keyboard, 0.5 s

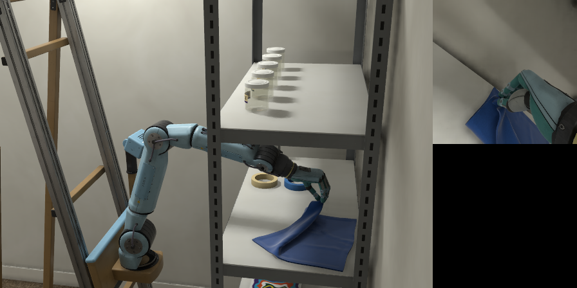R 340 779 1590, 41 91 -4, 91 -41 -10, 0, tips 15 36 126, 21 52 126, 4 49 126, -12 47 122, -28 49 110. Camera 1815, -1 34 94, 100 2 0

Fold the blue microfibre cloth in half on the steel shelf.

> d38 f36 s11 q2 l2
